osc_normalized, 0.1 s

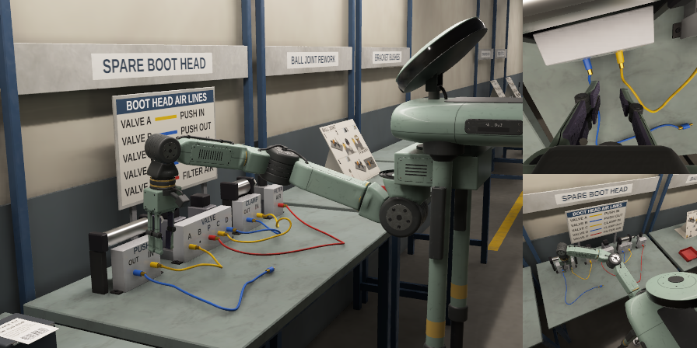R 743 364 115, 7 -1 -100, -20 -98 0, 33. Base. Camera -225 1637 576, 46 -87 -18, -88 -47 -2

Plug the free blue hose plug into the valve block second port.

[-0.116, -0.118, -0.005, 0.008, 0.007, -0.165, 0.40, 0.000, 0.000, 0.000]
